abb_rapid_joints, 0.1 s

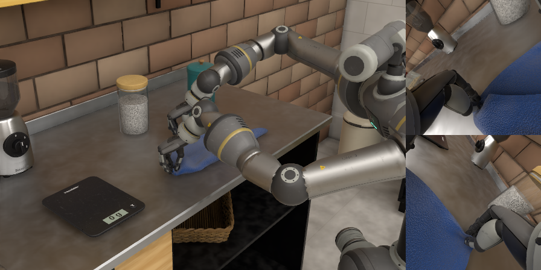R joints -37 128 56 94 72 -46 53, 774 -281 408, 0 0 -100, 100 -2 0, 0, tips 12 25 104, 17 38 104, 3 39 105, -10 38 103, -24 41 92. L joints 104 5 -63 72 36 -81 47, 799 -74 411, 0 0 -100, -98 17 0, 0, tips 12 -26 105, 17 -38 104, 5 -39 105, -11 -39 102, -24 -40 92. Torso joints 125. Camera 794 1092 1093, -6 -89 -45, -100 7 1
T_ROB_R: MoveAbsJ [-36.9,127.8,56.3,93.8,71.6,-45.6,53.3], vmax, fine, tool0;
T_ROB_R: g_MoveTo 0.3;
T_ROB_R: Set_thumb [11.7,25.5,104.1];
T_ROB_R: Set_index [17.1,38.0,104.1];
T_ROB_R: Set_middle [3.0,38.8,104.6];
T_ROB_R: Set_ring [-10.3,38.0,102.5];
T_ROB_R: Set_little [-23.8,41.2,91.8];
T_ROB_L: MoveAbsJ [103.6,4.6,-63.0,71.5,35.7,-81.1,46.6], vmax, fine, tool0;
T_ROB_L: g_MoveTo 0.0;
T_ROB_L: Set_thumb [12.1,-26.4,104.6];
T_ROB_L: Set_index [16.8,-38.3,104.0];
T_ROB_L: Set_middle [4.6,-38.5,105.3];
T_ROB_L: Set_ring [-10.9,-38.7,102.2];
T_ROB_L: Set_little [-23.6,-40.1,92.1];
Set_torso [124.5];

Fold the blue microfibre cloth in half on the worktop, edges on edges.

T_ROB_R: MoveAbsJ [-35.3,127.0,56.3,95.1,72.0,-46.7,53.1], vmax, fine, tool0;
T_ROB_R: g_MoveTo 0.1;
T_ROB_R: Set_thumb [16.7,59.5,87.3];
T_ROB_R: Set_index [14.4,20.7,94.0];
T_ROB_R: Set_middle [4.3,30.0,99.7];
T_ROB_R: Set_ring [-10.3,37.8,102.5];
T_ROB_R: Set_little [-23.5,39.8,91.6];
T_ROB_L: MoveAbsJ [104.2,4.8,-62.6,72.8,36.0,-82.6,46.8], vmax, fine, tool0;
T_ROB_L: Set_thumb [17.2,-63.0,85.7];
T_ROB_L: Set_index [15.5,-22.6,95.3];
T_ROB_L: Set_middle [4.3,-27.8,98.6];
T_ROB_L: Set_ring [-10.8,-38.8,102.2];
T_ROB_L: Set_little [-23.5,-40.4,92.0];
